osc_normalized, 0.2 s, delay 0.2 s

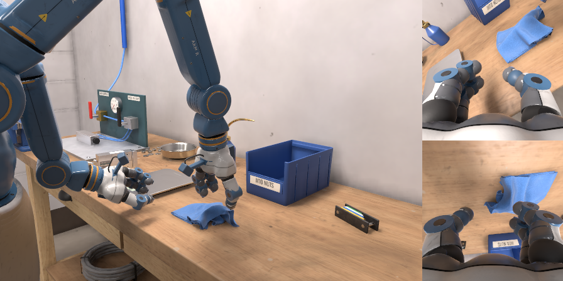R 253 -528 95, 18 -9 -98, 78 62 8, 58, tips 0 -41 117, 15 39 118, -16 40 118. L 333 -338 64, 45 -79 -41, -88 -33 -34, 30, tips 0 27 116, 15 -25 118, -15 -25 118. Camera -481 -541 385, 97 4 -23, 4 -100 0

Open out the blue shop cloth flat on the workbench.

[0.029, -0.021, -0.020, 0.040, -0.025, -0.229, 0.32, 0.000, -0.013, 0.006, 0.000, 0.021, 0.000, 0.000, 0.014, 0.006, 0.000, 0.000, 0.000, 0.000, 0.000, 0.000, 0.49, 0.000, 0.000, 0.000, 0.000, 0.000, 0.000, 0.000, 0.000, 0.000]
